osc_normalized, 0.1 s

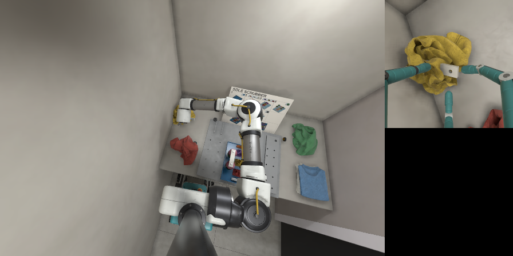R 563 155 881, 42 11 -90, -77 -49 -42, 61, tips 0 -44 199, 29 16 200, -29 17 199. Base. Camera 48 7 1907, 40 7 -92, 16 -99 0

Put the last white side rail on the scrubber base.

[-0.002, 0.003, -0.010, -0.036, -0.051, 0.085, 0.30, 0.000, 0.000, 0.000, 0.000, 0.000, 0.000, 0.000, 0.000, 0.000, 0.000, 0.000, 0.000]
